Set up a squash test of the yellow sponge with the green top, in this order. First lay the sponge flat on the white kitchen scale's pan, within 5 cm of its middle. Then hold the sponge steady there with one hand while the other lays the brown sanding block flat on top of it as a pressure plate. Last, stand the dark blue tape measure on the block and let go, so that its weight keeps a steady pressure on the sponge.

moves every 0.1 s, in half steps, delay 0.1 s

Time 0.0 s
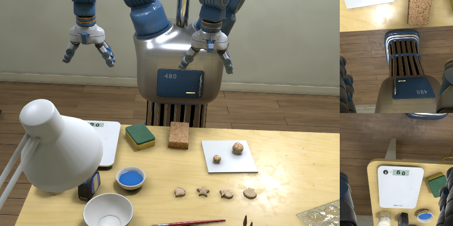C534 R441633528498600501600502497115t500428616i515570617m485570617e443530588 L535626512499600501400499499114t500572616i515429617m485429617e567532571

hold
R506504495500498500500t500505500i500494500m500494500
R517512487500494500500t500511500i500488500m500488500
R531520478500490500500t500511500i500489500m500489500
R543526469500486500500t500510499i500490499m500490499
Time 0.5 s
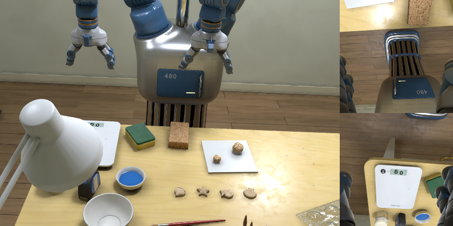C534 R444635526498600501600502501105t500435617i515562618m485562618e443531586 L535627512499600501400499499114t500572616i515429617m485429617e567532571

R549530461500482500500t500502500i500499500m500499500
R550532460500482500500t500512501i500491501m500491501
R548532458500484500500t500503500i500498500m500498500
R550532460498482499500t500508500i500493500m500493500
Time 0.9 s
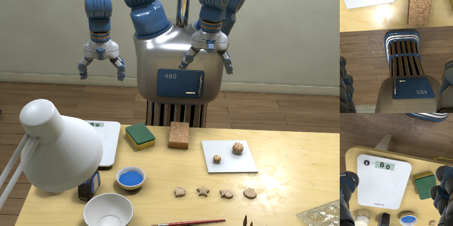C534 R454642517498600501599502513089t500444617i515555618m485555618e445536576 L535627512499600501400499499114t500572616i515429617m485429617e567532571

R551532461498482499500t500517499i500486499m500486499
R553532462499482502500t500501500i500499500m500499500
R553532462499484502500t500494499i500504499m500504499
R551532461498484499500t500490499
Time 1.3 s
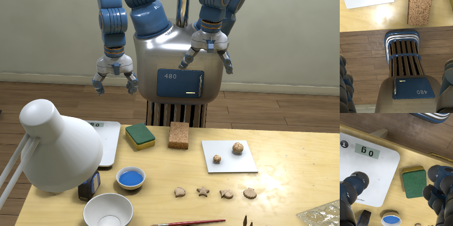C534 R465649508497600500596502527072t500453617i515548618m485548618e449542565 L535627512499600501400499499114t500572616i515429617m485429617e567532571

R550532460498482499500
R550530460500482500500
R550530460500484500500
R548530458500484500500i500501500m500501500
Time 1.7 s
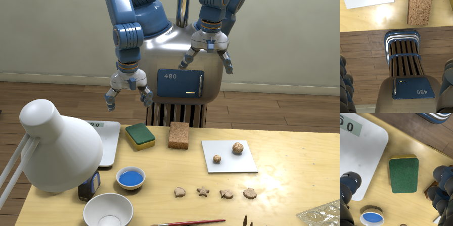C534 R476656499498600500592502539086t500445616i515554617m485554617e455550554 L535627512499600501400499499114t500572616i515429617m485429617e567532571

R541528465498486499500
R527522477498490499500
R514512488500494500500
hold
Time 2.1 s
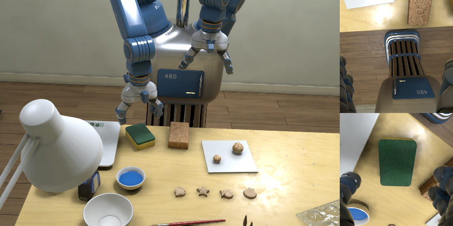C534 R484662492498600500588502547087t500444616i515554617m485554617e460558547 L535627512499600501400499499114t500572616i515429617m485429617e567532571

hold
hold
hold
R500512500
R503526500
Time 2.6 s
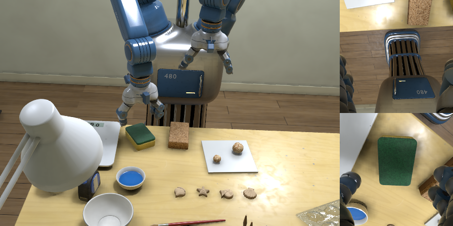C534 R484662491498600500588502548087t500444616i515554617m485554617e461559546 L535627512499600501400499499114t500572616i515429617m485429617e567532571

R503540500
R501550498497500500500
R500554500
R500550500
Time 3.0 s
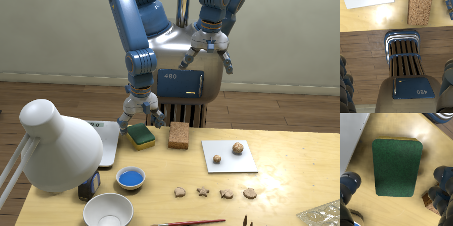C534 R485672491498600499588502548087t500444616i515554617m485554617e462564543 L535627512499600501400499499114t500572616i515429617m485429617e567532571

R500538500
R500524500
R500510500
R500502500
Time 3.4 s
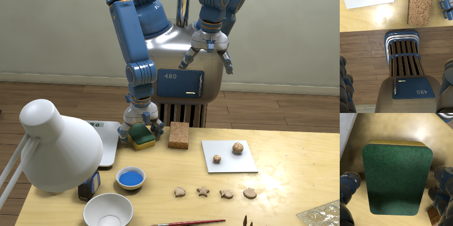C534 R485679491498600499588502548087t500444616i515554617m485554617e463569541 L535627512499600501400499499114t500572616i515429617m485429617e567532571

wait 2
Rt500503500i500497500m500497500
Rt500509500i500491500m500491500
Rt500512500i500488500m500488500
Rt500512500i500488500m500488500
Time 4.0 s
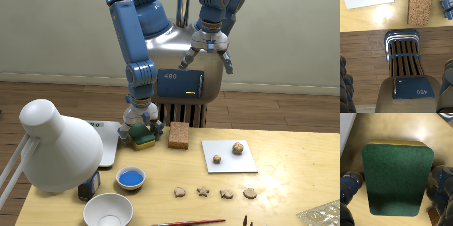C534 R485679491498600499588502548079t500449616i515550617m485550617e463569540 L535627512499600501400499499114t500572616i515429617m485429617e567532571

Rt500512500i500488500m500488500
Rt500502500i500498500m500498500
Rt500504500i500496500m500496500
Rt500504499i500496499m500496499
Rt500505499
hold
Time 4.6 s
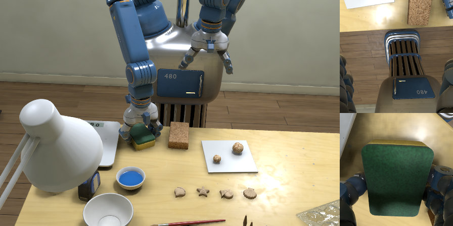C534 R485679491498600499588502548059t500459616i515541617m485540617e463569541 L535627512499600501400499499114t500572616i515429617m485429617e567532571

Rt500504500i500497500m500497500
Ri500497500
Rm500497500
R499496502t500504499i500496500
R498480503500502500500m500496500
R496462502500506500500
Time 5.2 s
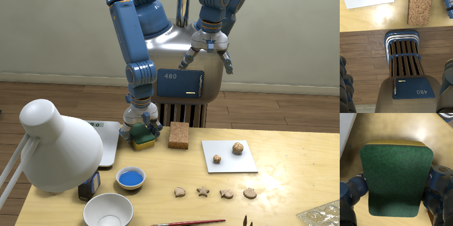C534 R485679491498600499588502548055t500461616i515538617m485538617e463569541 L535627512499600501400499499114t500572616i515429617m485429617e567532571

R490454500500512500500 L500498503
R486456499500518500500t500504500i500497500
R481468499501526498500
R479482495501532498500i500496500
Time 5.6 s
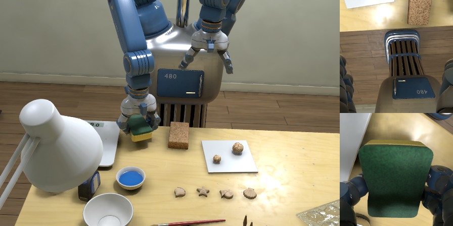C534 R483670491498600499592502540053t500462615i515537617m485537617e461563544 L535626512499600501400499499114t500572616i515429617m485429617e567532571

R477488491500534500500i500496499m500496499
R474490491502534501500t500504499
R472490491500534500500i500496499
R468492493500534500500
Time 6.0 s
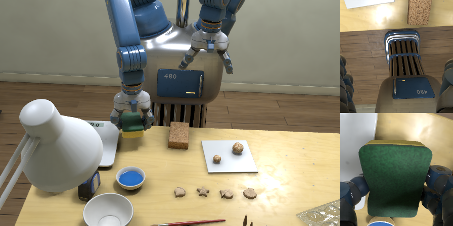C534 R478667489498600500599502516051t500463616i515536617m485537617e460562545 L535626512499600501400499499114t500572616i515429617m485429617e567532571

R468492493500532500500
R467494491500532500500
R470496487500534500500
R471496489500534500500
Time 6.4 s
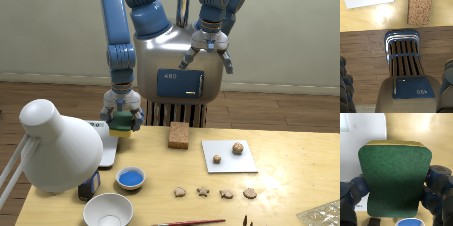C534 R471666488498600501600502490050t500464615i515536617m485536617e458561545 L535626512499600501400499499114t500572616i515429617m485429617e567532571

R469498492499534502500
R469498495500534500500
R470500493500532500500m500497500
R470500493500532500500
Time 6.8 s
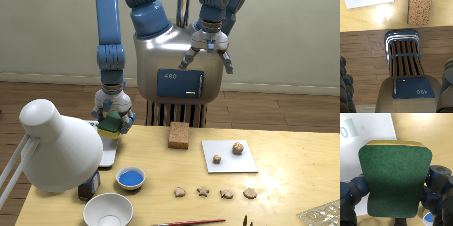C534 R465665486499600501593502465050t500464615i515536617m485536617e457562545 L535626512499600501400499499114t500572616i515429617m485429617e567532571

R469500492500534500500
R466500492500534500500
R468502493500532500500t500503500
R469506492500534500500
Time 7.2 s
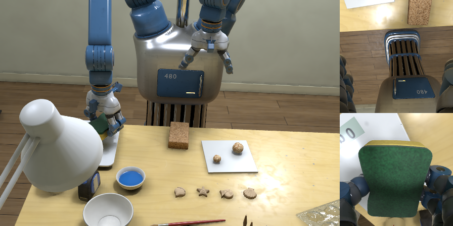C534 R458665484499600502581502442050t500464615i515536617m485536617e456564545 L535626512499600501400499499114t500572616i515429617m485429617e567532571

R470508493500534500500t500502500i500498500
R474508491500532500500
R474510491500532500500m500498500
R478514493499532502500t500502500
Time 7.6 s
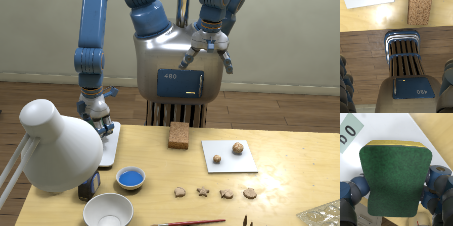C534 R452667482500600502564502423050t500463616i515536617m485536617e454567544 L535626512499600501400499499114t500572616i515429617m485429617e567532571

R484522498499524502500t500501500i500498500m500499500
R489526502500514500500
R494518501500508500500
hold
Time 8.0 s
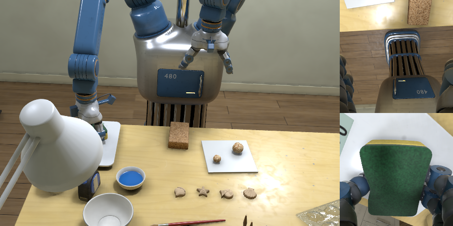C534 R448672481499600502549502413052t500462616i515537618m485537618e454571542 L535626512499600501400499499114t500572616i515429617m485429617e567532571

hold
Rt500503499m500498499
Rm500497499
Ri500497499
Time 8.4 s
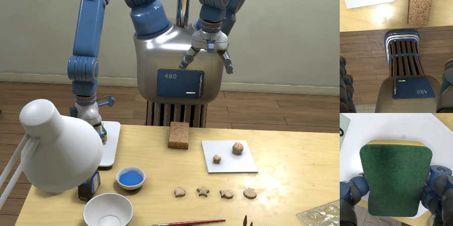C534 R448672481499600502548502412052t500462616i515537618m485537618e454571542 L535626512499600501400499499114t500572616i515429617m485429617e567532571

R499500502t500504499i500496499
R500502503m500496499
R502504501t500504499i500496499
R502504501t500504499
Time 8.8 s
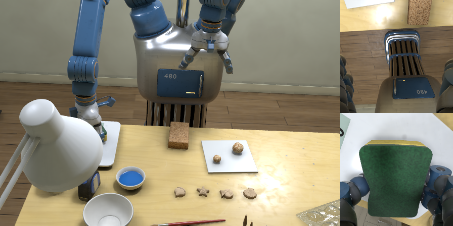C534 R448673481499600502548502412051t500463616i515536617m485536617e454571542 L535626512499600501400499499114t500572616i515429617m485429617e567532571

R500506500
R499508502
R499508502m500497500
hold
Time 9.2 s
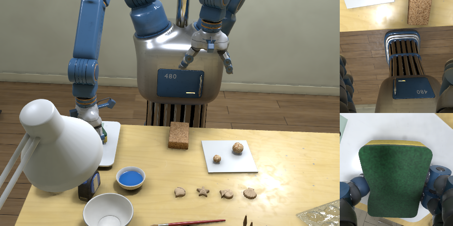C534 R448675481499600502548502412050t500463615i515536617m485536617e454572541 L535626512499600501400499499114t500572616i515429617m485429617e567532571

R500502500
hold
Rt500503500i500497500
hold
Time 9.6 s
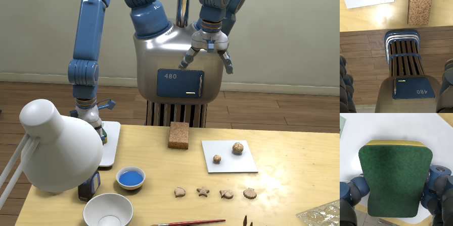C534 R448675481499600502548502412050t500463615i515536617m485536617e454573541 L535626512499600501400499499114t500572616i515429617m485429617e567532571

Rt500502500i500498500m500498500
Rt500501500i500499500m501500500
Rt500493501i500507501m500507501
Rt500484500i500515500m500516500
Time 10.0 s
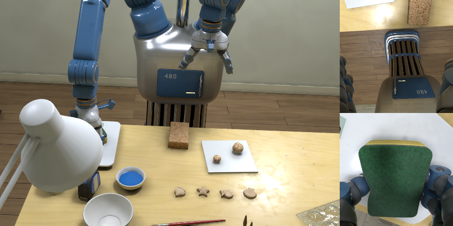C534 R448675481499600502548502412051t500463616i515536618m485536618e454573541 L535626512499600501400499499114t500572616i515429617m485429617e567532571

Rt500483500i500517500m500517500
Rt500485499i500515499m500515499
Rt500492499i500509499m500508499
Ri500504499
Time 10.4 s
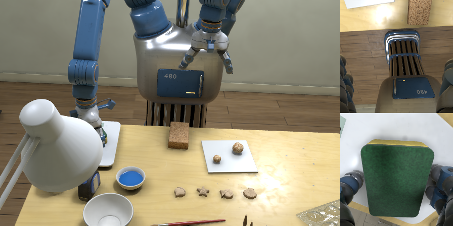C534 R448675481499600502548502412084t500446616i515552618m485553618e454573541 L535626512499600501400499499114t500572616i515429617m485429617e567532571

Rt500499500
hold
hold
R499480502 L509500502497504500500t500495500i500505500m500505500
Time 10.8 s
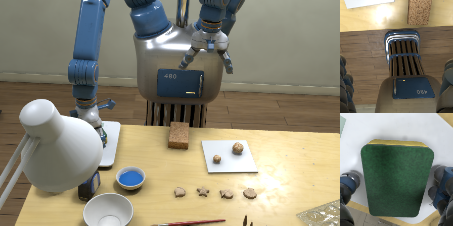C534 R448675481499600502548502412088t500444616i515555617m485555617e454573541 L535626512499600501400499499114t500572616i515429617m485429617e567532571

R500460503500502500500 L516502502493508502500
R503444502500504500500 L522502507490510503500t500495500i500505500m500505500
R504440501500506500500 L528502509488514503500t500496500i500504500m500504500
R506452502500518500500 L531504508488516503500t500496500i500504500m500504500
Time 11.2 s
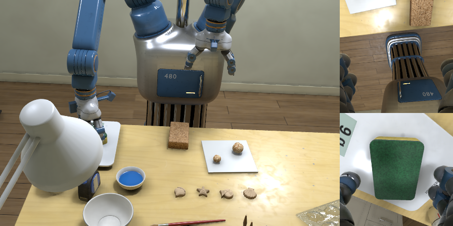C534 R448666481499600502546502411088t500444616i515555617m485555617e454568543 L539627513497600496400497505109t500567616i515435618m485435618e570530573

R510472503500528500500 L530504507488516503500i500501500m500501500
R517482500500532503500 L529504504486516502500t500493502i500505501m500505501
R523486502500534503500 L528502503485516504500t500499500i500501500m500501500
R529488504502534501500 L529502504486516505500t500495501i500504501m500504501
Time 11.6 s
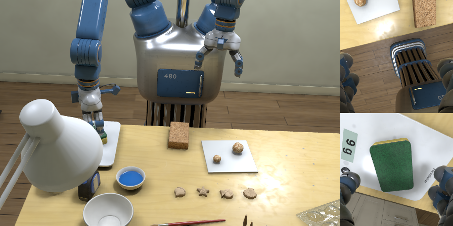C534 R451660481499600502526502404088t500444616i515555617m485555617e457563545 L545628514494599486402496518100t500562617i515439618m485439618e576528578

R534488505500534500500 L528504506488516503500t500488501i500509501m500509501
R536488502499534502500 L525504506488516503500t500501500i500500499m500500499
R537490500500534503500 L524504505488516503500t500495500i500505500m500505500
R542492504500534503500 L522504504486516502500t500507498i500496499m500496499
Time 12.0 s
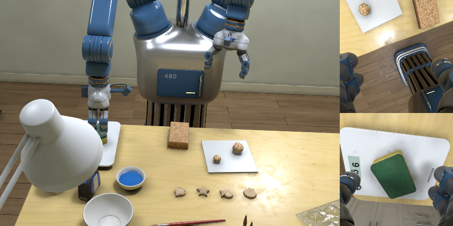C534 R459657481498600502500502400088t500444616i515555617m485555617e463560545 L551629515488597478405496531091t500556618i515443618m485443618e581527583

R544490505499534502500 L522504504485516504500
R544492505499532502500 L519504504486516505500i500496499m500496499
R542494506502532501500 L516504505488514503500
R542496506502534501500 L512508504488514503500
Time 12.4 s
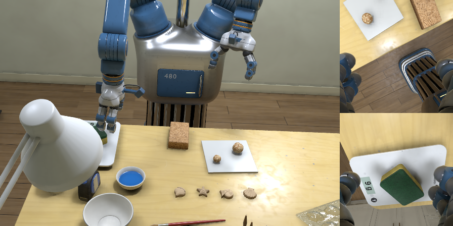C534 R468656482498600503474502403088t500444616i515555617m485555617e471558546 L556630515482594469410497543098t500561616i515440618m485440618e586527586

R541496505499534502500 L509508502486516505500
R541496505499532502500 L509508502487516508500
R539496504502534501500 L509506502489514512500
R539498504502534501500 L509508502489514512500
